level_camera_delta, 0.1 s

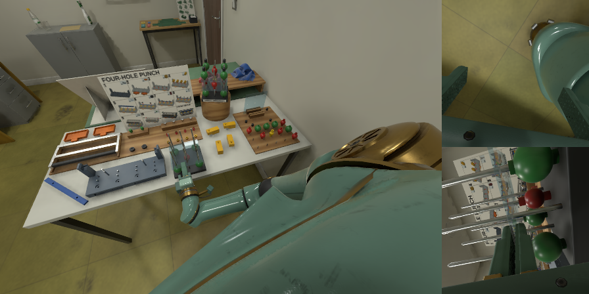R -162 564 350, -31 0 95, 0 100 0, 3. L -293 669 -246, 0 100 0, 79 0 62, 110. Base. Head -38 51. Camera 1418, 0 78 63, 100 0 0

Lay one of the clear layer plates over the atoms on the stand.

R500505500500500500497 L500500500 E501500
